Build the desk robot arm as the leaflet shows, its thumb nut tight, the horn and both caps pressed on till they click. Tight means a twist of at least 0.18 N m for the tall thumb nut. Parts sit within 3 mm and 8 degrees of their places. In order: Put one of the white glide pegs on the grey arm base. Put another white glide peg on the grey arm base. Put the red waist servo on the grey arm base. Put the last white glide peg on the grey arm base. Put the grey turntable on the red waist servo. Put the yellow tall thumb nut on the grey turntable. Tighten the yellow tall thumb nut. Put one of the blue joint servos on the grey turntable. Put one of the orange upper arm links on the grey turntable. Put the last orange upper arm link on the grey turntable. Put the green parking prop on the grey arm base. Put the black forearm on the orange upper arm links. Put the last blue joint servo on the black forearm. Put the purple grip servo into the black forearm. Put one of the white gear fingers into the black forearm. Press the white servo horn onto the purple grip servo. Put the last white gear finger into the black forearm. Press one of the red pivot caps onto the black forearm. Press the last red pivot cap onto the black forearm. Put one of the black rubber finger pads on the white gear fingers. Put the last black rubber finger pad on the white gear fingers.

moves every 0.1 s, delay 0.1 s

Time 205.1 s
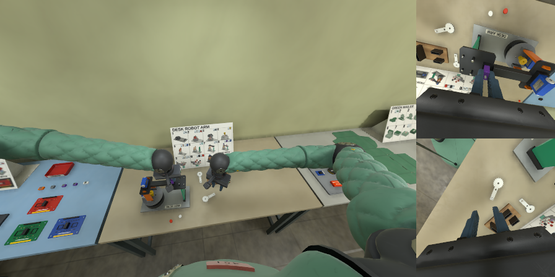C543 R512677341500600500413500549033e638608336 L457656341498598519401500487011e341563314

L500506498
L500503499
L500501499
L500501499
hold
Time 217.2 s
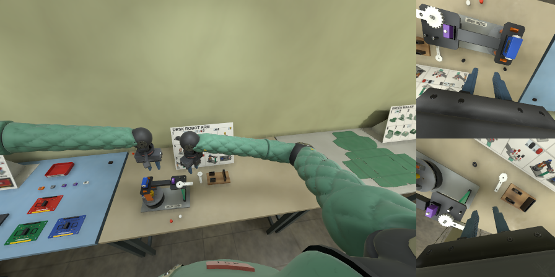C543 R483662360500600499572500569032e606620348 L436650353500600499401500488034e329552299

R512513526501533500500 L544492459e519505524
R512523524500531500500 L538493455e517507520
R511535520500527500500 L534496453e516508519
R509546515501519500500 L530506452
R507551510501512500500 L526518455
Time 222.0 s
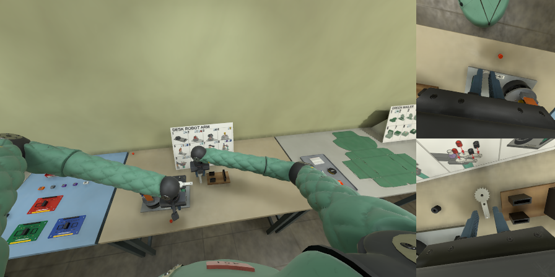C543 R490701374500600500599500514032e609637335 L464678316500600499401500488015e348580318

L496444519e490459498
L494451530e491461497
L492459538e492466496
L491469540e495473497
L491477535e496481497
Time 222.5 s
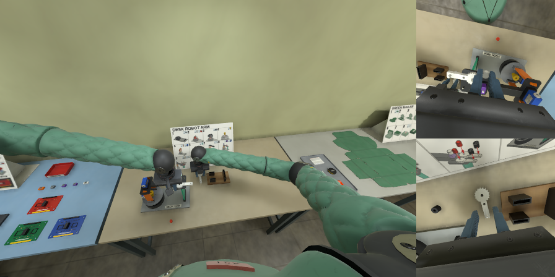C543 R490701374500600500599500514032e609637335 L460653330500600499401500488015e343560316

L494488527e500490500
L497497516501500500500
L500503507
L501503501
hold
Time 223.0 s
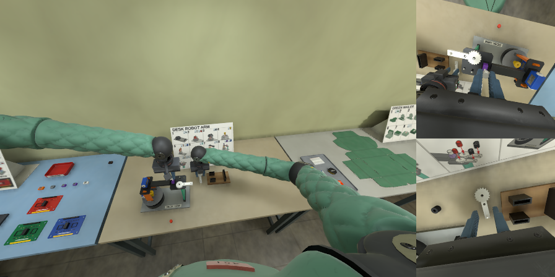C543 R490701374500600500599500514032e609637334 L458650340500600499401500488015e342555315

hold
hold
L502503500
L502506500499500500500
L502505500
L502502499
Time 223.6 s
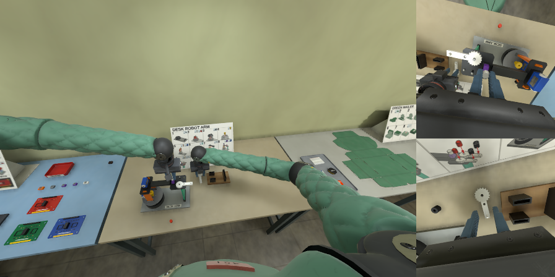C543 R490701374500600500599500514032e609637334 L458652341500600499401500488015e342556316

hold
hold
hold
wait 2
L500501499500500501500
L500504498
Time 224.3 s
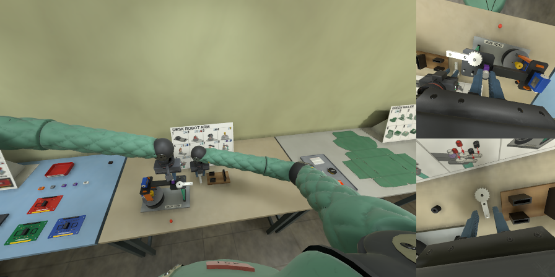C543 R490701374500600501599500514032e609637334 L458652341500600499401500488015e342556316

L501505498
L502505499
L502504499
L501503499
L501503498
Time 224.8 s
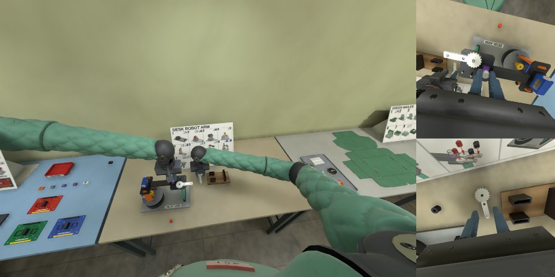C543 R490701374500600501599500514032e609637334 L458655341500600499401499488015e343558316

hold
hold
L501503499
R500500499 L501503499500500500514
R499508499500501500500 L501501499500500500511
R498517499 L501500499
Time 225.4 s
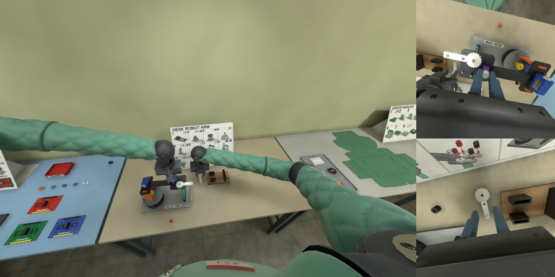C543 R490701374500600501599500514032e609637335 L458655341500600499401499488015e343558317

R499521499 L501499499
R500518500500500501491
R501510499
R500504498
hold
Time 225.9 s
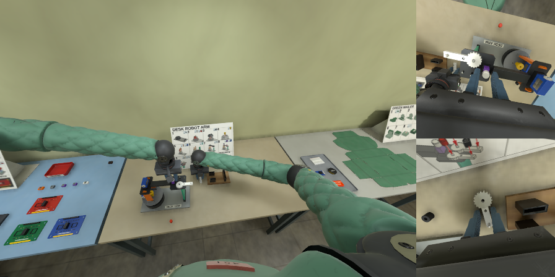C543 R490710374500600500599500513023e607640332 L458655340500600499401500488026e343558316

R501499499
R501499500500500500477
hold
R501499499
hold
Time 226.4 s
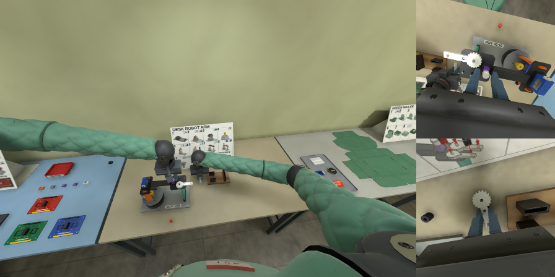C543 R489710374500600500599500513013e607640332 L458655341500600499401500488026e343558316

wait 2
R501492499 L500492499
R500483499 L498487501
R500469499500499500500 L488487509502501500500e492489492
R499459497500497500500 L477493518503502500507
R498447495500493500500 L466501528504502499500
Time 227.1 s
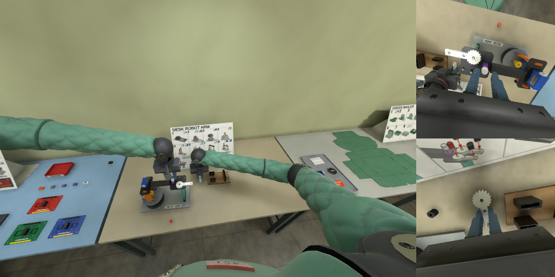C543 R489704374500600500599500513013e608639333 L456651342500600499401500488026e341556314

R496442491500489500500 L461508532505503499500
R493439487500481499500 L458512535506503499493e484502479
R491442484499474499500 L458513535506503500500e486501482
R489451482499469500500 L457515537506503500500e488502484
R489464480499467500500 L457516536506503500508
